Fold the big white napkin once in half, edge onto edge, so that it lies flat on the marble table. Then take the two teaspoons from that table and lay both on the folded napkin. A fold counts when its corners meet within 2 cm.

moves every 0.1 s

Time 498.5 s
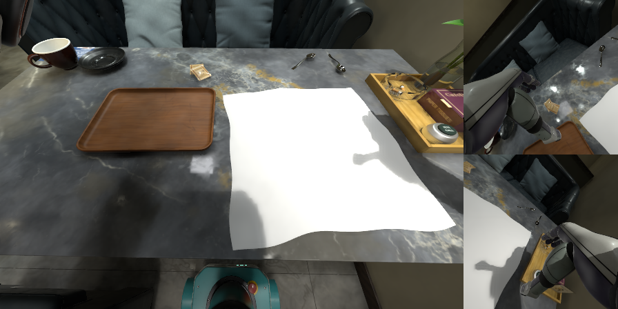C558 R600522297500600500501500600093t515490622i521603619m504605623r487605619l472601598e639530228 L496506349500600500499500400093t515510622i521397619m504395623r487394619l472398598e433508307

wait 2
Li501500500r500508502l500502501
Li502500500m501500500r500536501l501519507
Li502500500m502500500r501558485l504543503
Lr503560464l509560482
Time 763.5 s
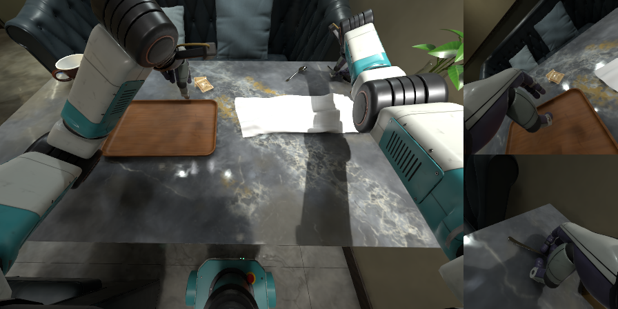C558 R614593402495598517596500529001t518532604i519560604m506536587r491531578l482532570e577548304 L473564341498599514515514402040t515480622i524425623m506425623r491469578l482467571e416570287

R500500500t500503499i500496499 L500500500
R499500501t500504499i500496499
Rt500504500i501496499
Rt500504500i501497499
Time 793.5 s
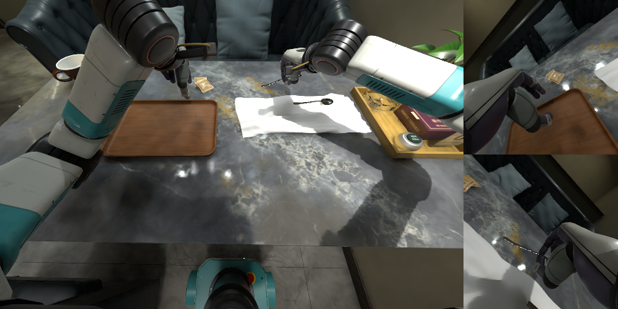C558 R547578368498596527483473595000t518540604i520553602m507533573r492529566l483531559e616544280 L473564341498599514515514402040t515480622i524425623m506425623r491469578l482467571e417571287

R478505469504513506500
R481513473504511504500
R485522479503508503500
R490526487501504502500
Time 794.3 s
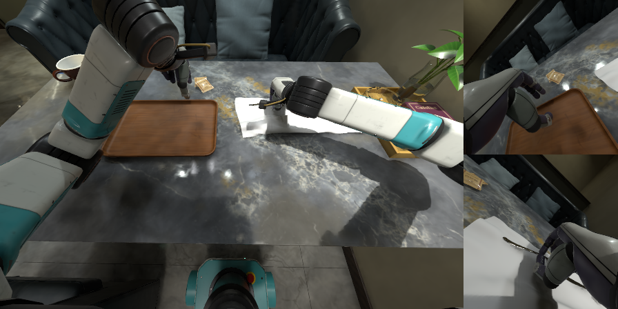C558 R539591358496594533499467594000t518540604i520553602m507533573r492529566l483531559e614555277 L473564341498599514515514402040t515480622i524425623m506425623r491469578l482467571e417571287

hold
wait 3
R499499500
hold
hold
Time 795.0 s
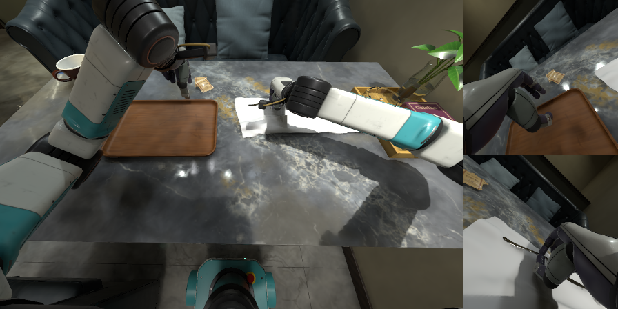C558 R539591358496594533499467594000t518540604i520553602m507533573r492529566l483531559e613555278 L473564341498599514515514402040t515480622i524425623m506425623r491469578l482467571e417571287

hold
R500501499
R500502499t500503499i500497499
Rt500501500i500499500r500500499
Rt500499500i500501500r500501500l499500500
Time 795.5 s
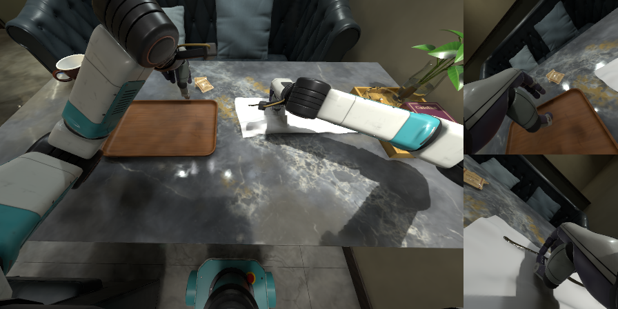C558 R539591358496594533499467594000t518540604i520553603m507533573r492529566l483531559e613555277 L473564341498599514515514402040t515480622i524425623m506425623r491469578l482467571e417571287

Rr499500500l499500500
Rt500499500i500501500r499500500l501500500
Rt500497501i499504501m500501503r500500502l501500503
Rt500493500i499508502m500501508r500500505l500501505
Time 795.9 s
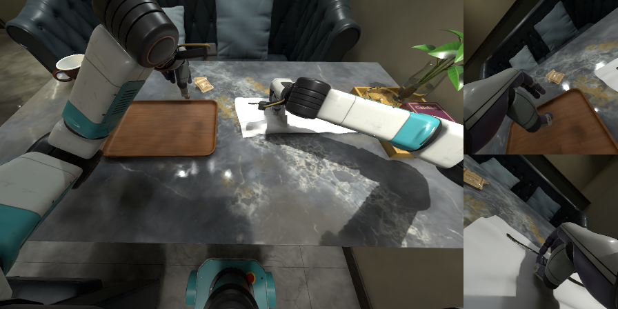C558 R539591358496594533499467594000t518538604i520555603m507533573r492529567l483531559e613555277 L473564341498599514515514402040t515480622i524425623m506425623r491469578l482467571e417571287

Rt500493501i499508502m500502506r500500506l500501508
Rt500496501i499505501m499502509r500500505l500501505
Rt500499500m499502507r500501504
Rr500501503l500501502
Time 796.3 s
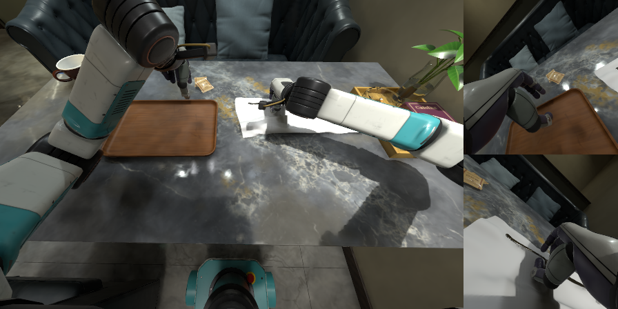C558 R539591358496594533499467594001t518533605i518563605m506535584r492530574l482532565e613555278 L473564341498599514515514402040t515480622i524425623m506425623r491469578l482467571e417571287

R500496500m500501503r500502504l500501505
R500491500t500498500i500501500
R500483500t500494501i500505500
R500476499t499492501i499508500
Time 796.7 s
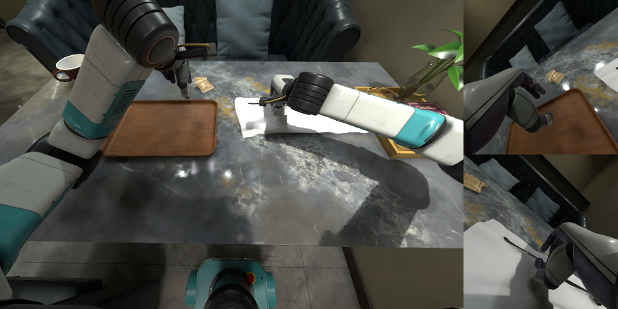C558 R539588358496594533499467595005t518531604i518565605m506536586r492532578l482533570e613554278 L473564341498599514515514402040t515480622i524425623m506425623r491469578l482467571e417571287

R502467499498500500500t499490500i499510500
R504461499496501499500t499493501e502478509
R506456498494501499500t499496500i499504500e501473510
R508455497492501499500e501473509
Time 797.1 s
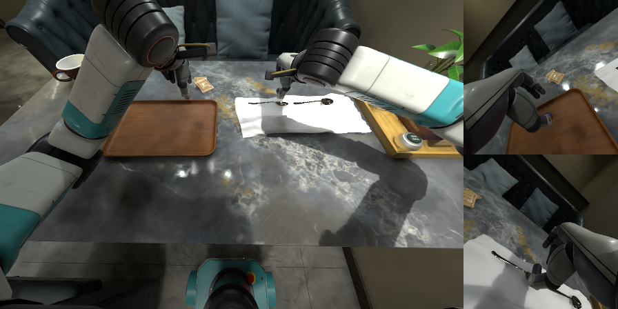C558 R540571357497596528500472596019t517521605i517575605m506536587r492532578l482533570e614545281 L473564341498599514515514402040t515480622i524425623m506425623r491469578l482467571e417571287

R509459497492501499500e500476508
R509465497492501499500
R507472497493501499500
R505479498495501499500
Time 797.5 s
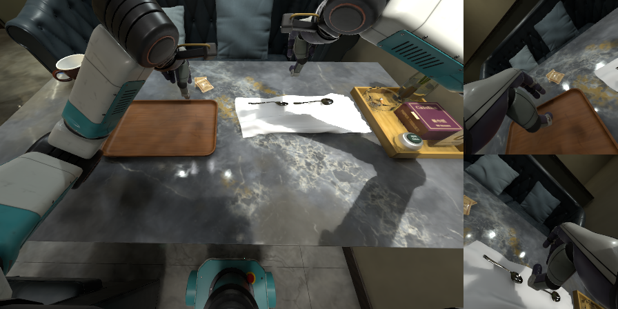C558 R544556355499599516501484599020t516521605i517575605m506536587r492532578l482533570e614536284 L473564341498599514515514402040t515480622i524425623m506425623r491469578l482467571e417571287

R503488499
R501496500499500499500
hold
hold
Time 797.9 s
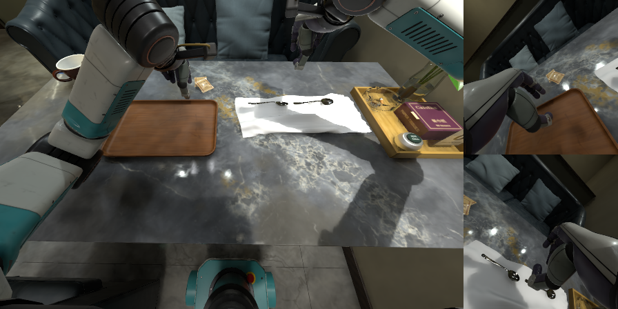C558 R545553355500599514501486599020t516521605i517575605m506536587r492532578l482533570e614535285 L473564341498599514515514402040t515480622i524425623m506425623r491469578l482467571e417571287

hold
hold
hold
hold
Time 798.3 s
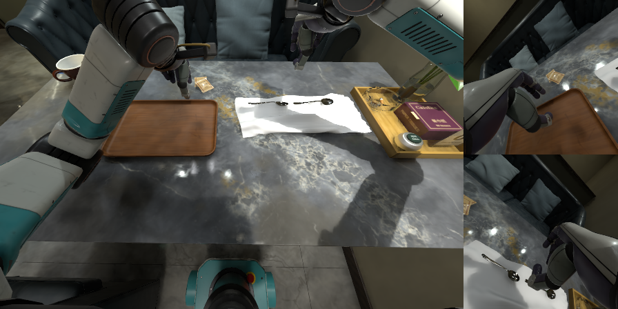C558 R545553355500599514501486599020t516521605i517575605m506536587r492532578l482533570e614535285 L473564341498599514515514402040t515480622i524425623m506425623r491469578l482467571e417571287

hold
hold
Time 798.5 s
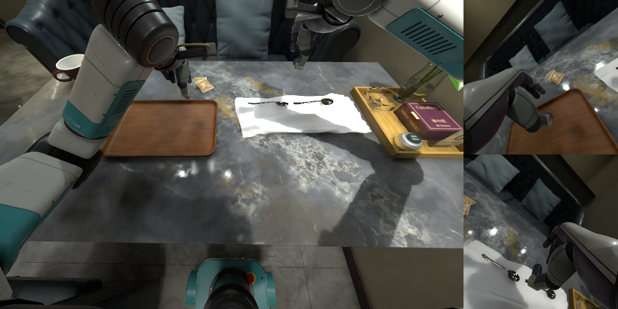C558 R545553355500599514501486599020t516521605i517575605m506536587r492532578l482533570e614535285 L473564341498599514515514402040t515480622i524425623m506425623r491469578l482467571e417571287

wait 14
R500499499
L500500500
L500500500
R501499499
hold
hold
L500499500
R499500500 L499499499
hold
L500500500
done
